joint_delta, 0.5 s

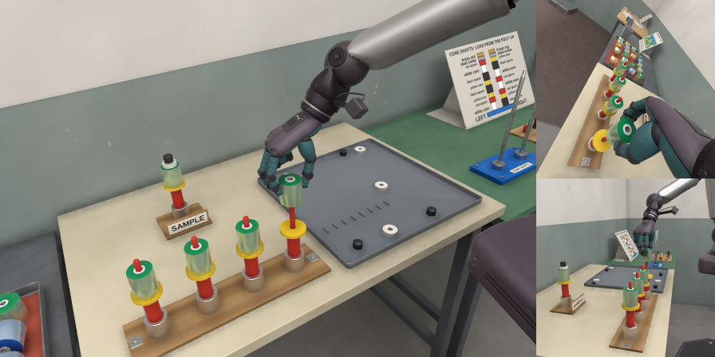R joints -44 20 11 99 34 36 -62, 295 453 220, -1 0 -100, -4 100 0, 36, tips 15 21 124, 24 73 125, 6 72 125, -10 42 56, -22 42 51. Torso joints 630. Base. Camera -308 597 628, 83 -14 -53, -21 -97 -7

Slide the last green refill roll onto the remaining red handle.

R510522514518519465469485t502524493i499487497m500486496r500500500l501499501
